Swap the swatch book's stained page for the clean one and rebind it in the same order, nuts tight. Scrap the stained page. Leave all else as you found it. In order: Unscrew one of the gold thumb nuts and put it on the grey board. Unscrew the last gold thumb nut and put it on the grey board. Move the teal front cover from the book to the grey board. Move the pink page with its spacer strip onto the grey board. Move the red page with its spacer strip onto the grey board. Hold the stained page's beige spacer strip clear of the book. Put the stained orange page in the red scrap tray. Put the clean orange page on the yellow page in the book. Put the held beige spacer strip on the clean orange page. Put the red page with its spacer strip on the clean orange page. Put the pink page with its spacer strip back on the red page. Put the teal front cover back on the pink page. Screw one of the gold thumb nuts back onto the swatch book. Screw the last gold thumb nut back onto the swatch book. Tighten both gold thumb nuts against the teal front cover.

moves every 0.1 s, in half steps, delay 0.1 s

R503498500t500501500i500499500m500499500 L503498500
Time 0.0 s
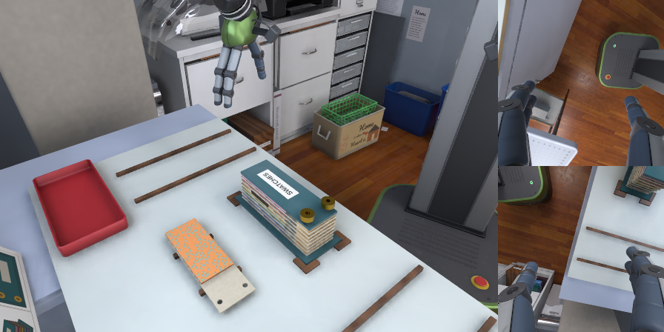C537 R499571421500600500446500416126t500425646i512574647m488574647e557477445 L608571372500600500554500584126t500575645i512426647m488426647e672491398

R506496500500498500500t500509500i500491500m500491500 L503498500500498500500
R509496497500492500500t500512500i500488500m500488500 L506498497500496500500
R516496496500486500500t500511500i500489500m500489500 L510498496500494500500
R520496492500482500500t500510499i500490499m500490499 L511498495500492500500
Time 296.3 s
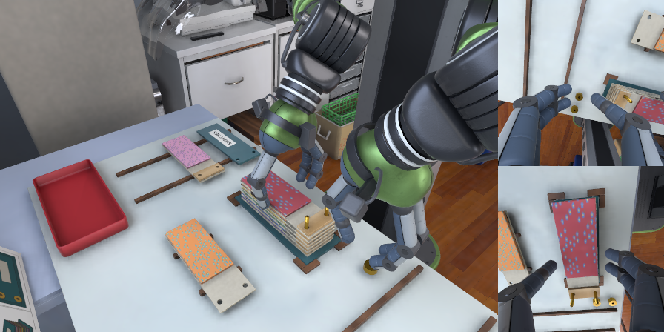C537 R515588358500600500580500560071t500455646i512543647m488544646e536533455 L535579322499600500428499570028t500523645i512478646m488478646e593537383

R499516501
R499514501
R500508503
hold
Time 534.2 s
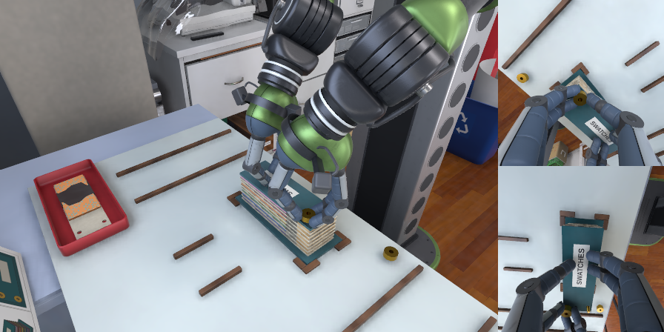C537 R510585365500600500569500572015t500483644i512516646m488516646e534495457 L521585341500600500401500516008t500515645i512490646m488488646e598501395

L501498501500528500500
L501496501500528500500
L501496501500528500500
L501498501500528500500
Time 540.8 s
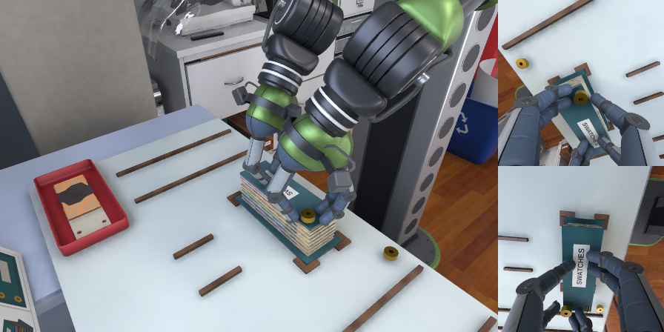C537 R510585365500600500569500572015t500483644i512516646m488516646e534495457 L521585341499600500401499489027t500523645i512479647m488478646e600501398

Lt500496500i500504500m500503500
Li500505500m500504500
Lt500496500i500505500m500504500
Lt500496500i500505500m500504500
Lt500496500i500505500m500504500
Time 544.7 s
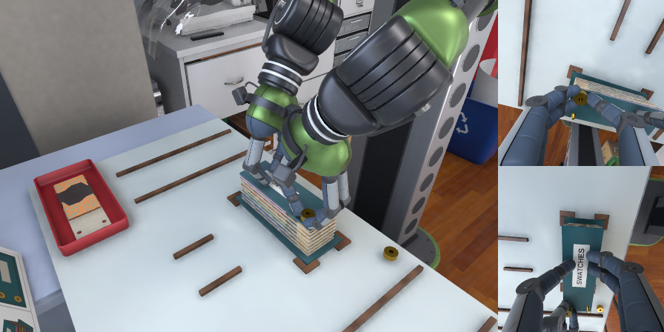C537 R510585365500600500569500572015t500483644i512516646m488516646e534495457 L521585341499600500427499568009t500516644i512491646m488489646e592500388

L500498503500532500500
L500498503500532500500
L500498503500534500500
L500496503501534499500
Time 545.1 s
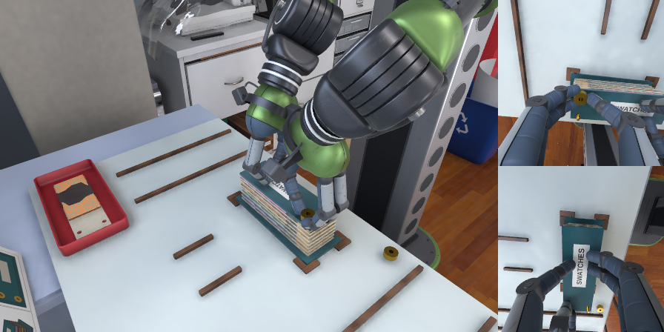C537 R510585365500600500569500572015t500483644i512516646m488516646e534495457 L521585341499600500442500581008t500516644i512491646m488489646e589499386

L500496503501534499500
L500498503500532500500i500513495
L500498503500532500500
L500498503500532500500m500513494
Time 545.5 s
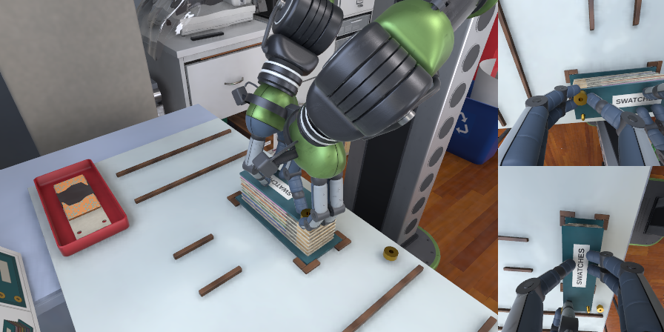C537 R510585365500600500569500572015t500483644i512516646m488516646e534495457 L521585341499600500460499592009t500516644i512490646m488489646e586498383

L500498503500534500500
L500498503500534500500i500514494
L501498501500534500500t500483492i500515493m500515493
L501498501500532500500t500484493m500514493
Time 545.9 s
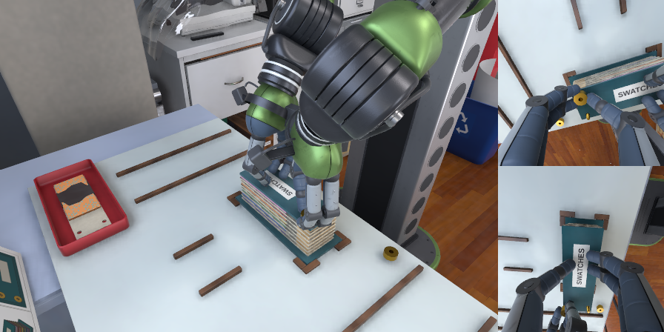C537 R510585365500600500569500572015t500483644i512516646m488516646e534495457 L521585341499600500480500598008t500516644i512490646m488489646e583497381

L500498503500532500500t500485494i500513494m500513494
L500498503501532499500
L500498503501532499500
L500498503500522500500t500484493i500514494
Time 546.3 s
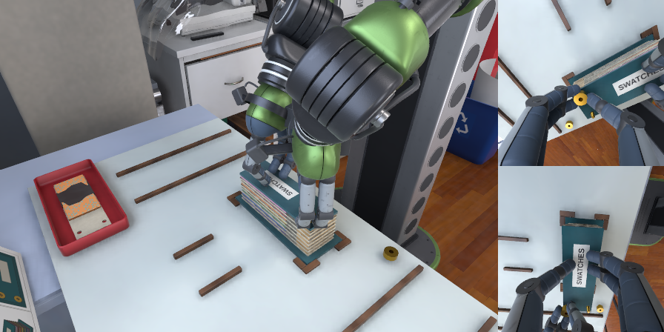C537 R510585365500600500569500572015t500483644i512516646m488516646e534495457 L521585341499600501500499600008t500516644i512491646m488490646e580496379

Lt500485494i500513494
Lt500483492i500515493m500514493
Lt500485494i500513494m500513494
Lt500483492i500515493m500515493
Lt500486495i500512495m500512495
Lt500495498i500504498m500504498
Lt500501500i500499500m500499500
Lt500502500i500498500m500498500
L501498501t500503500i500497500m500497500
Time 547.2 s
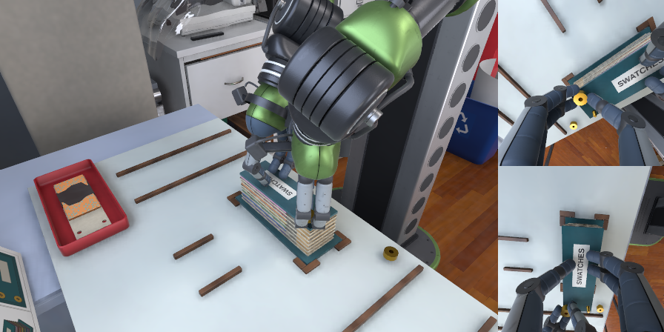C537 R510585365500600500569500572015t500483644i512516646m488516646e534495457 L521585342499600501507500600012t500517645i512488647m488487646e579495378

Lt500504500i500496500m500496500
Lt500506500i500489500m500492500
Lt500503501i500491500
Li500494500
hold
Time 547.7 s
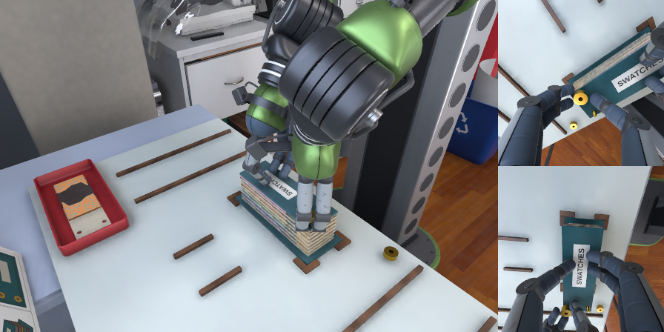C537 R510585365500600500569500572015t500483644i512516646m488516646e534495457 L521585341499600501507499600025t500523645i512480647m488481646e579495378

hold
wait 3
L501498501500462500500
L501498501500422500500
L501498501500396500500
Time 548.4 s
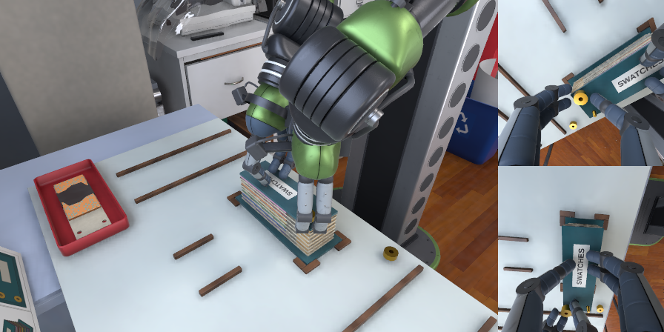C537 R510585365500600500569500572015t500483644i512516646m488516646e534495457 L521585341499600501501499600027t500522646i512478647m488479646e580496378

L503498503500388500500
L501498501500388500500
L501498501500386500500
L500498503499388501500
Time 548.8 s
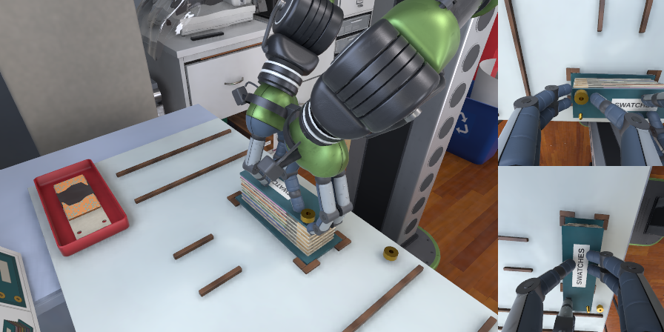C537 R510585365500600500569500572015t500483644i512516646m488516646e534495457 L522585341500600500440500580027t500522646i512478647m488479646e589499385

L503500503499388501500
L503500503499388501500
L500498503499394501500
L499498501497426503500
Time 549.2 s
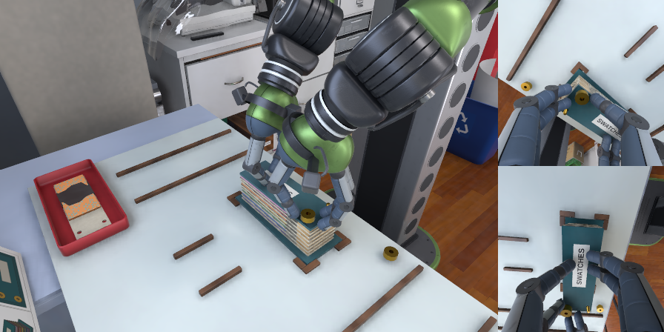C537 R510585365500600500569500572015t500483644i512516646m488516646e534495457 L522585341500600501402500522027t500522646i512478647m488479646e597501394

hold
L500498503499488501500
L500498503
hold
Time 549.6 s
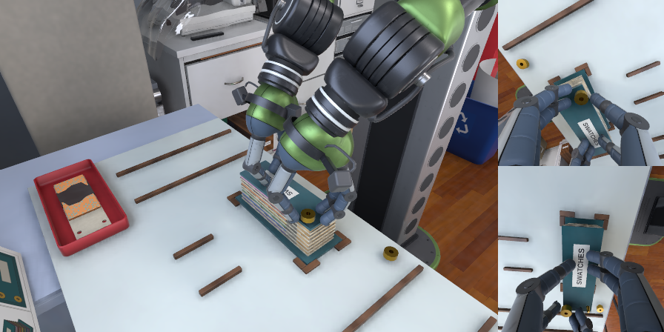C537 R510585365500600500569501572016t500483644i512516646m488516646e534495457 L522584341499600500401499489027t500522646i512478647m488479646e600501398

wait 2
Lt500496500i500504500m500503501
Lt500495500i500505500m500504501
Lt500495500i500505500m500504500
Lt500495500i500505500m500506500
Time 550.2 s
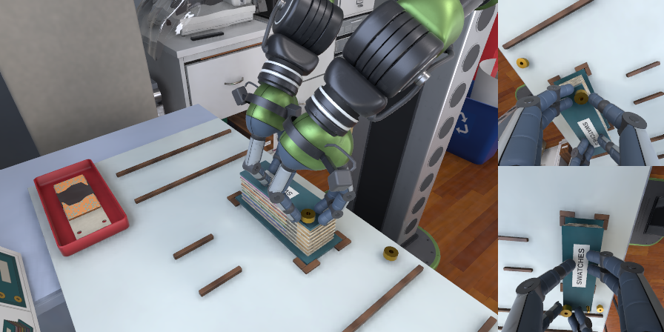C537 R510585365500600500569500572016t500483644i512516646m488516646e534495457 L522584341499600500401499489020t500519646i512482647m488481647e601501398

Lt500500499i500505500m500506500
Lt500501500i500505500m500505500
Li500505500m500506500
Li500503500m500506500
Li500500499m500503500
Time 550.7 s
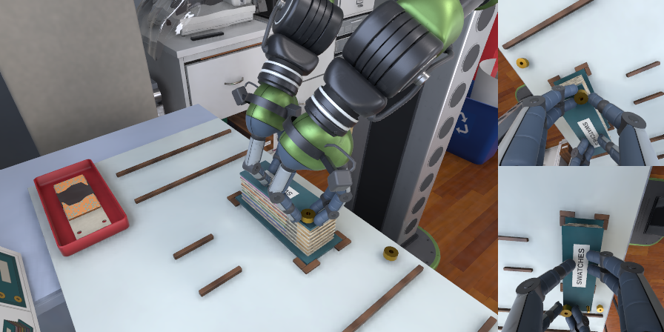C537 R510585365500600500569500572016t500483644i512516646m488516646e534495457 L522584341499600500401499489014t500519646i512487647m488488647e601501398

Lt500490496i500507497m500506497
Lt500480491i500514493m500513493
Lt500480491i500515494m500514493
Lt500483493i500512495m500513494
hold
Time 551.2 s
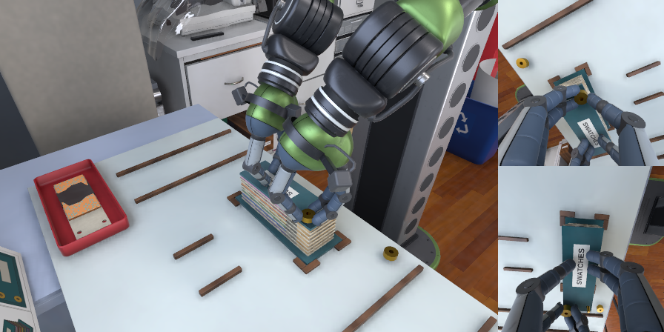C537 R510585365500600500569500572016t500483644i512516646m488516646e534495457 L522585341499600500401499489009t500516644i512490646m488490646e600501398

hold
Li500512495
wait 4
L501498501500512500500
L501498501500524500500
L501498501500532500500
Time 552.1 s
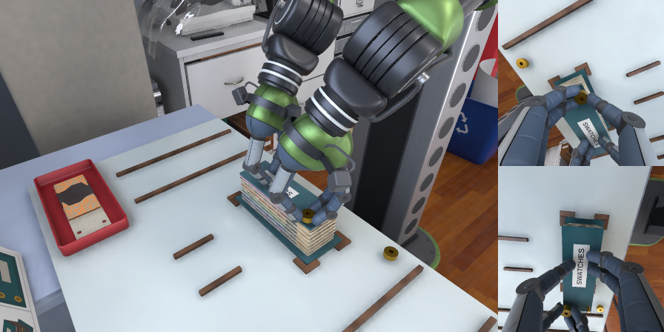C537 R510585365500600500569500572016t500483644i512516646m488516646e534495457 L522585341499600500400499491009t500516644i512490646m488490646e600501398

L501498501500532500500
L501498501500532500500
L501498501500532500500
L501498501500534500500t500482492i500513495m500514493
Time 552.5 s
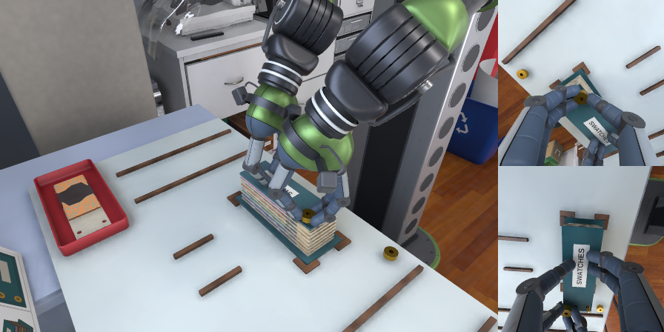C537 R510585365500600500569500572016t500483644i512516646m488516646e534495457 L522585341500600500401500510009t500516644i512490646m488490646e599501396

L501498501500534500500
L501498501500534500500
L501498501500532500500
L501498501500532500500
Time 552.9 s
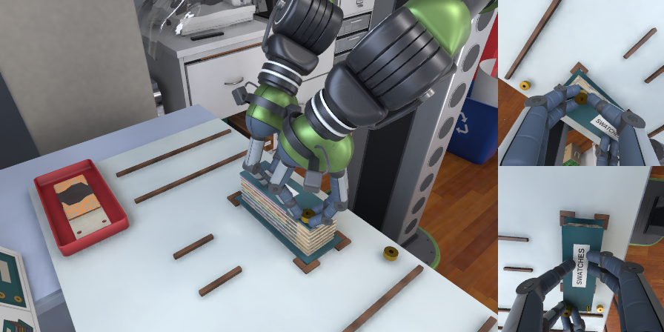C537 R510585365500600500569500572016t500483644i512516646m488516646e534495457 L522585341500600500405500531008t500516644i512490646m488491646e597501394

L501498501500532500500t500480491i500514494m500516493
L501498501500534500500
L501498501500534500500t500479490i500515493m500516492
L501498501500534500500t500478489i500517492m500518491
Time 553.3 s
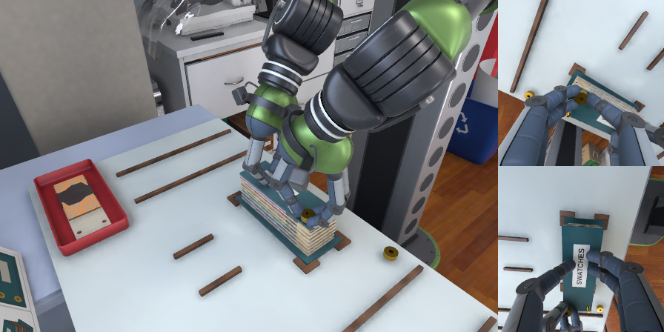C537 R510585365500600500569500572016t500483644i512516646m488516646e534495457 L522585341499600500413500549008t500516644i512490646m488491646e594500391

L501498501500532500500
L501496501500532500500
L501496501501532499500
L501498501501534499500
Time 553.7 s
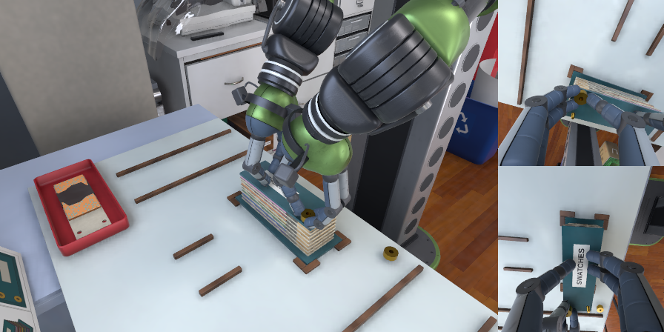C537 R510585365500600500569500572016t500483644i512516646m488516646e534495457 L521585341499600499425500566008t500516644i512490646m488491646e592500389

L501498501500534500500
L501498501500532500500
L501496501501532501500
L501498501501532501500
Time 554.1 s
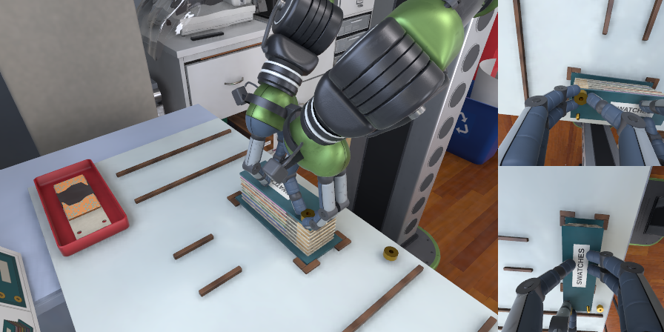C537 R510585365500600500569500572016t500483644i512516646m488516646e534495457 L521585341500600500440500580008t500516644i512490646m488491646e589499386

L501498501500534500500
L501496501500534500500
L501496501501534499500
L501498501501532499500
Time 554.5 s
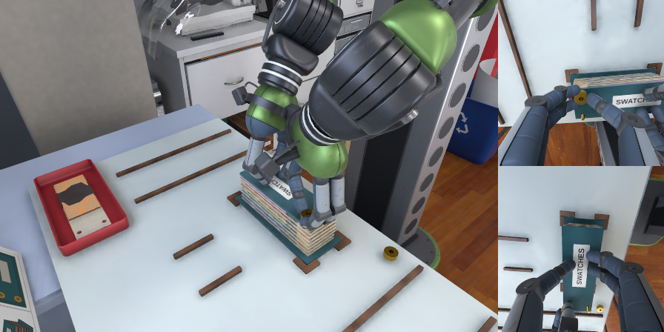C537 R510585365500600500569500572016t500483644i512516646m488516646e534495457 L521585341499600500458500591008t500516644i512490646m488491646e586498383

L501498501500532500500
L501496501500532500500
L501496501500534500500
L501496501500534500500
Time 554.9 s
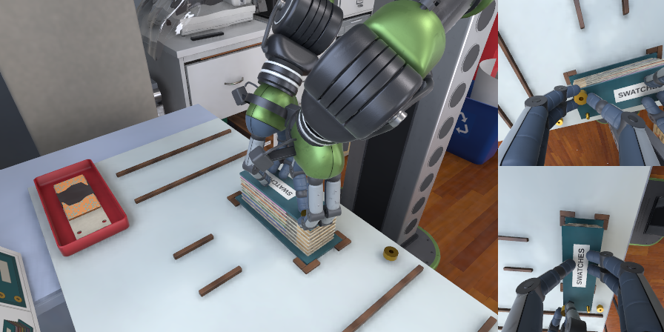C537 R510585365500600500569500572016t500483644i512516646m488516646e534495457 L521585341499600500477499597008t500516644i512490646m488491646e583497381

L501496501500534500500
L501496501500532500500
L501496501500530500500
L501496501500522500500
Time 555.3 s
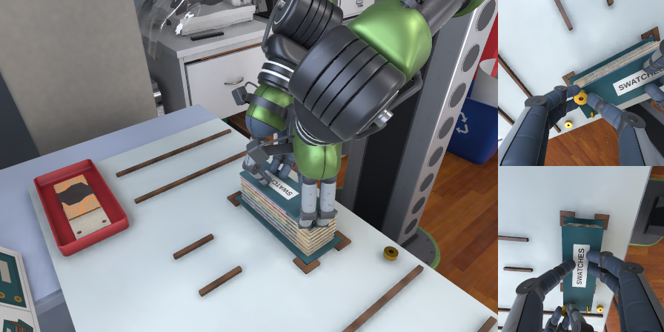C537 R510585365500600500569500572016t500483644i512516646m488516646e534495457 L521585341499600500497500600008t500516644i512490646m488491646e581496379

hold
hold
hold
hold
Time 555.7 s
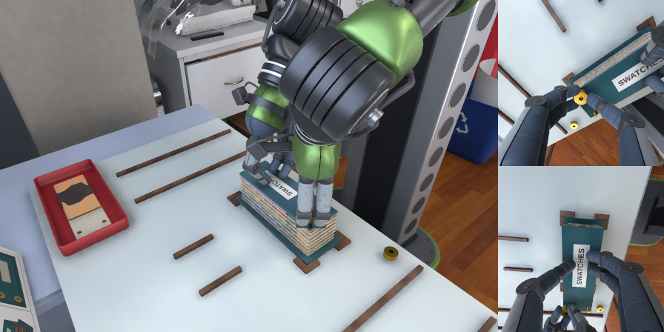C537 R510585365500600500569500572016t500483644i512516646m488516646e534495457 L521585341499600500507500600009t500516644i512490646m488490646e579495378

Lt500483493i500513495m500514494
Lt500494498i500504498m500505498
Lt500501500i500499500m500499500
Lt500502500i500498500m500498500
L500498503t500503500i500497500m500497500
Lt500503500i500496500m500496500
Lt500506500i500490500m500490500
Lt500504500
Lt500501500i500494500m500494500
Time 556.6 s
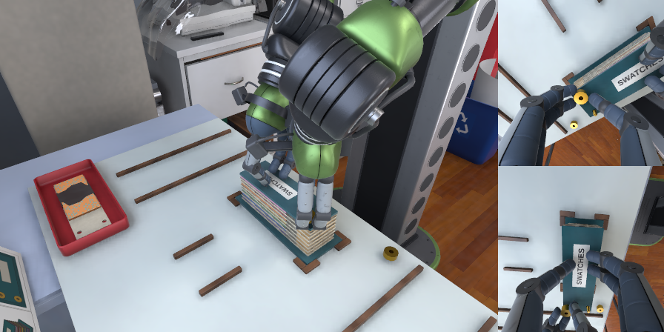C537 R510585365500600500569501572016t500483644i512516646m488516646e534495457 L521584341499600501507499600020t500521645i512484646m488485646e579495378

hold
Lt500499501
hold
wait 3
L501500501500464500500
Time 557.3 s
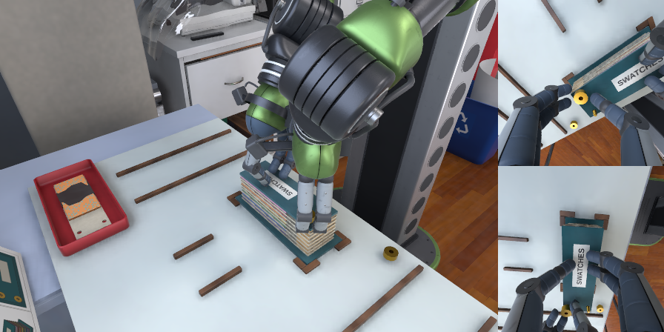C537 R510585365500600500569500572016t500483644i512516646m488516646e534495457 L521584341499600501507499600027t500522646i512478646m488479646e579495378

L501500501500428500500
L501500501500402500500
L501498501500396500500
L501498501500394500500
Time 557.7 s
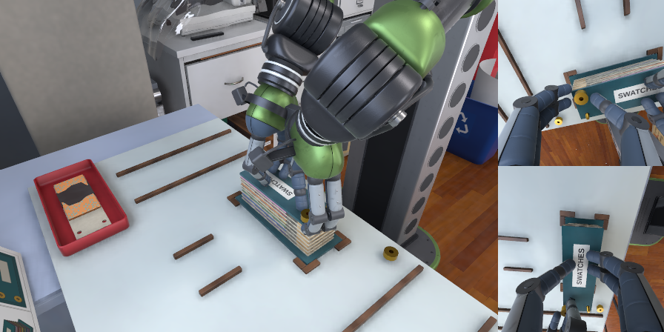C537 R510585365500600500569500572016t500483644i512516646m488516646e534495457 L521585341500600500465500594027t500522646i512478646m488479646e584497381

L500498503500394500500
L501498504499394501500
L501498504499394501500
L503500503499396501500
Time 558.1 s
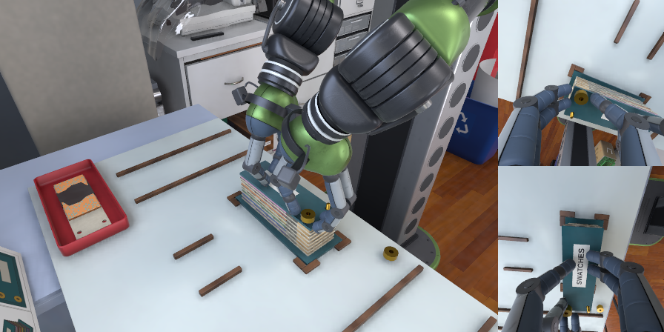C537 R510585365500600500569500572016t500483644i512516646m488516646e534495457 L521584341500600500415500553027t500522646i512478646m488479646e592500389

L501500501499396501500
L500500503499396501500
L500498503499400501500
L497498503499432501500
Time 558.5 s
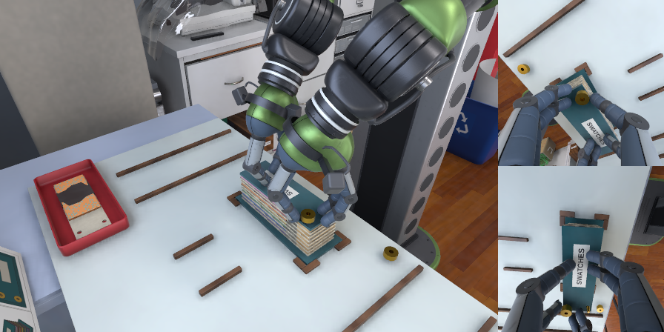C537 R510585365500600500569500572016t500483644i512516646m488516646e534495457 L522585341500600500400500491027t500522646i512478646m488479646e599501397

L497498503499466501500
hold
hold
hold
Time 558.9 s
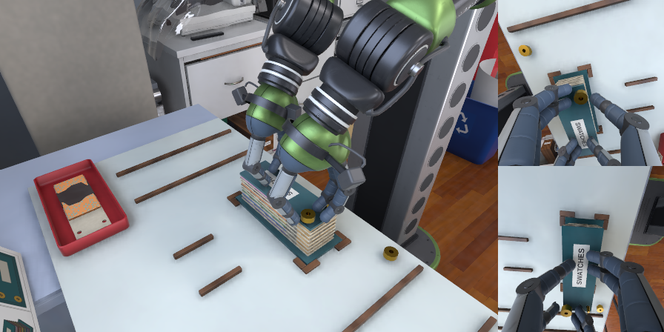C537 R510585365500600500569500572016t500483644i512516646m488516646e534495457 L521584341500600500405500469027t500522646i512478646m488479646e601501399

hold
Lt500495500i500504500m500504500
L501498501
Lt500494500i500504500m500504500
Lt500494500i500504500m500505500
Lt500500499i500504500
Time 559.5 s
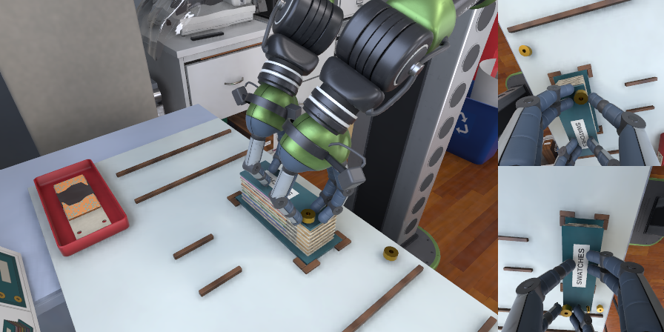C537 R510585365500600500569500572016t500483644i512516646m488516646e534495457 L522584341500600500405500469019t500518646i512482646m488482646e602501399

Li500504500m500505500
L503500503t500501499i500504500m500505500
Li500504500m500505500
Li500504500m500499500
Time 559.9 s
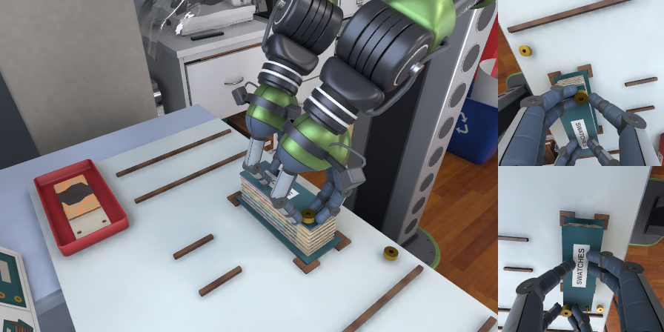C537 R510585365500600500569500572016t500483644i512516646m488516646e534495457 L522584341500600500405500469015t500519645i512486646m488487647e602501399

Li500505500m500499500
Li500501500m500502500
Lt500494498i500503498m500506498
L501498501500504500500t500490497i500506497m500509497
L501500501500530500500t500492497m500507497
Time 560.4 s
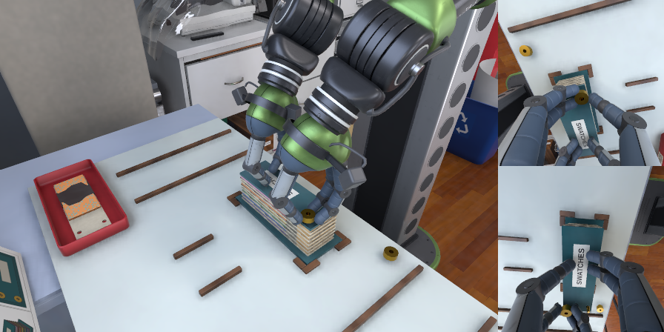C537 R510585365500600500569500572016t500483644i512516646m488516646e534495457 L522585341500600500405500469013t500519645i512489646m488488647e602501399

L501498501500560500500t500492497
L499498501500582500500t500491497i500506498m500507498
L499498501499590501500t500489496i500507497m500507497
L499498501500592503500t500488496i500508497m500508497
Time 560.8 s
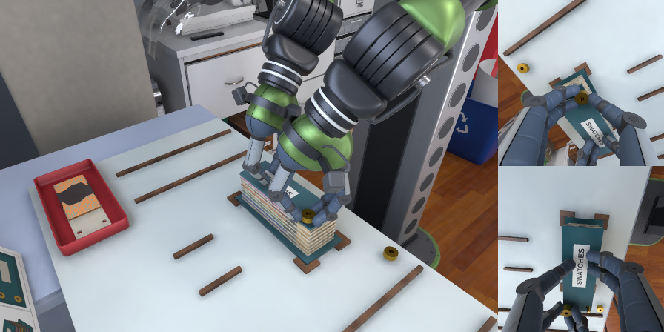C537 R510585365500600500569500572016t500483644i512516646m488516646e534495457 L522585341500600500400500505012t500518645i512489646m488489647e600501397

L500498500501590501500m500509496
L500498500501590501500i500509496
L500498500500590500500t500489496
L500498503500590500500
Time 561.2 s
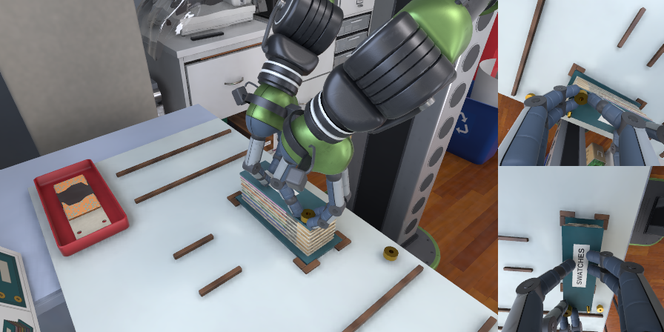C537 R510585365500600500569500572016t500483644i512516646m488516646e534495457 L522585341499600500418499557010t500517645i512490646m488490646e594500391

L500498503501590499500
L500496503501590499500
L501496501501590499500
L501496501500590500500
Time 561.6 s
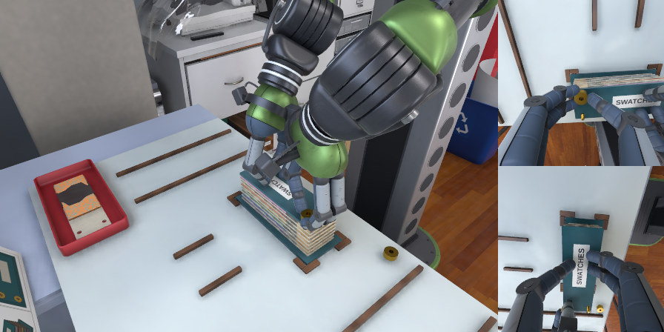C537 R510585365500600500569500572016t500483644i512516646m488516646e534495457 L521585341499600500461500592010t500517645i512489646m488490646e587498383

L500498503500584500500
L500496503500558500500
L500496503501530499500
hold
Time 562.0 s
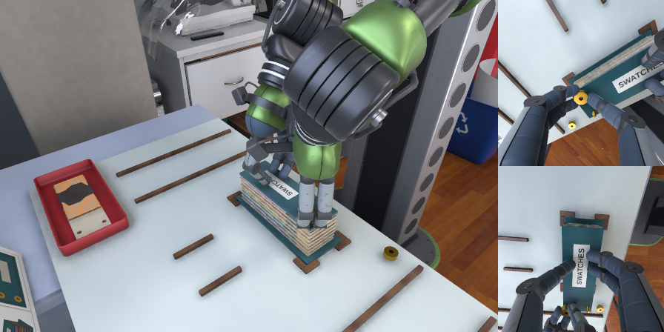C537 R510585365500600500569500572016t500483644i512516646m488516646e534495457 L521585341499600500505500600010t500517645i512489646m488490646e580496378

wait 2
Lt500495498i500505498m500504498
Lt500501500i500501500m500501500
Lt500502500i500499500m500499500
Lt500503500i500497500m500498500
Lt500503500i500496500m500496500
Lt500505500i500492500m500491500
